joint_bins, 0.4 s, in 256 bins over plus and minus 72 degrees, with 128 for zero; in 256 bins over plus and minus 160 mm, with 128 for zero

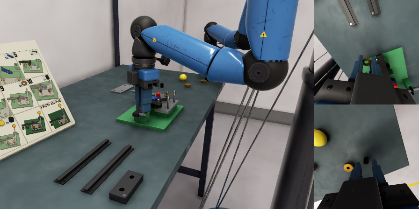R joints 51 8 89 0 -98 -36, 337 -534 52, 0 0 -100, -26 -97 0, 30. L joints -7 -11 118 0 -107 66, 359 182 94, 0 1 -100, 85 -52 0, 21. Torso joints 819. Base. Camera 36 795 379, 38 -85 -37, -91 -42 3

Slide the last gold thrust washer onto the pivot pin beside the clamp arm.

128 128 128 128 128 128 80 105 135 125 128 124 124 50 128 128 128 128
